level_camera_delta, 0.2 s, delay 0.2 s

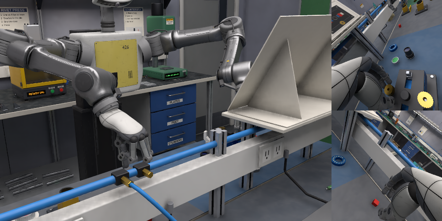R -87 360 769, 0 100 0, 84 0 -54, 32, tips 15 26 134, 26 75 136, 7 75 136, -11 43 71. L 260 415 1141, 0 100 1, 16 -1 99, 28, tips 15 -28 134, 26 -73 136, 7 -72 135, -11 -46 62. Camera 501, 0 27 96, 100 2 0

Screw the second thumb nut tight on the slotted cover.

R501499501500500500501t500500500m500500500r500500500 L498500501499427500499t500500500i500500500m500500500r500503508
